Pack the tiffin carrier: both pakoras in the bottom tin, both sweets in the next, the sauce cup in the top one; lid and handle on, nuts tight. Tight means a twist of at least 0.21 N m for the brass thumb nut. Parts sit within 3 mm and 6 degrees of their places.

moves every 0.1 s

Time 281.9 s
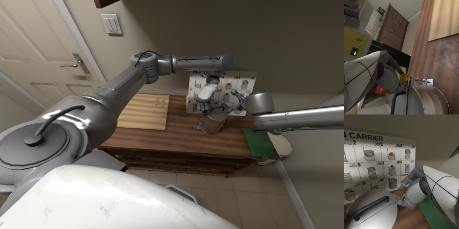C551 R583620359476594525571500570013t515530634i517571636m507547573r489544565e631527274 L545620355524594475571500570013t515470634i517429636m507452568r489453560e473559358 E525551

R499500499500499500500t500499500i500501500 L500499498500499500500t500501500i500500499
R499500500500498500500t500499500i500501500 L499499498500497500500t500501500i500499500
R500499500500494500500t499495500i500505500m500499500 L499499498500494500500t499505500i500495500m500500501
R501499500500488500500t499494500i500507500m500500502r500499503 L498499498500489500500t499505500i500494500m500501506r500502505
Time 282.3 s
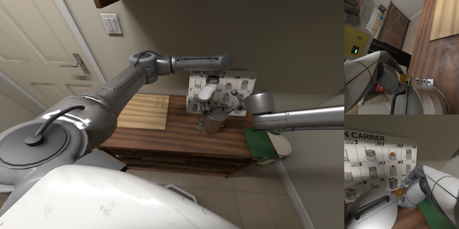C551 R583620359475594524569500572015t515529634i517572636m507547573r489544565e631527274 L545620355525594476569500572015t515471634i517428635m507452568r489453560e472559358 E525551

R501499501500478500500i499505500r500499505 L498499497501478500500m500502508r500503507
R500499502500465500500t500498500m500501504r500499505 L497499497501465500500m500502508r500503507e463502505
R501498502500457500500m500500502 L497499497500457499500t500501500m499500506r500501506
R501498502501454501500m500500502r500500502 L497499497499454499500m499499504r500500504e450500503
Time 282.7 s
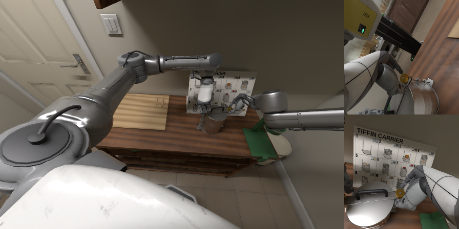C551 R583621360468594509529500596023t514523634i516578636m507547577r489543570e635526268 L545620354532594491530499596022t514476634i517422635m507454577r489457568e458560360 E525551

R500498502501453501500m500500502 L498500496499453499500m500499503
R499498502500452501500 L499499497500452499500
R499497503500453501500i500499499m500500502e473497533 L499499497500453499500m500500501r500500501e458491497
R498497503500453501500m500500502e475515534 L499499497500453498500
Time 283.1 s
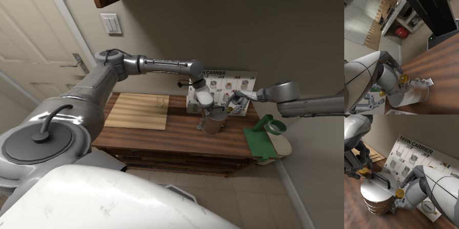C551 R583620360468594487462500592023t514523634i516578636m507547578r489543571e628522276 L545620354530594514462498592023t514476634i517422635m507453580r489456571e439557360 E525551

R498498501500454500500e480532531 L500499496500455498500
R498499500500457500500e481543529 L502498494500458498500e478516494
R499500500499464500500e480543526 L502498494500465498500e486535493
R499500499499479500500 L501499497500479497500
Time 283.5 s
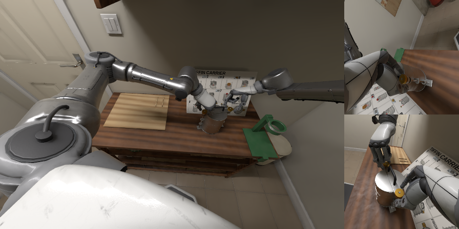C551 R583620361482594472416499554023t514523634i516578635m507547580r489543571e621535286 L545620354517594528416499554023t514476634i517422635m507453580r489456571e430560358 E525551

R499499499499493500500
L500499498501499499500
hold
hold
